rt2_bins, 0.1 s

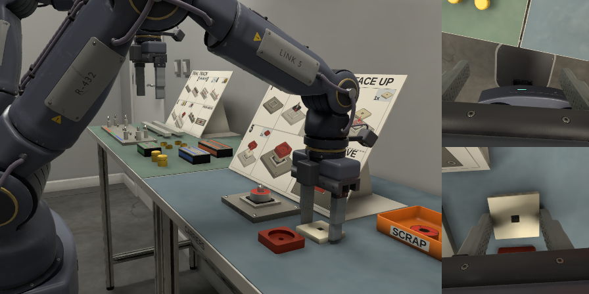R 507 -386 18, 0 1 -100, -8 -100 -1, 57. L 415 106 215, 0 0 -100, 0 -100 0, 110. Camera 36 -797 275, 54 82 -20, 84 -55 1

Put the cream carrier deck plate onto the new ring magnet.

0 128 128 128 128 128 128 136 128 128 128 128 128 128 0
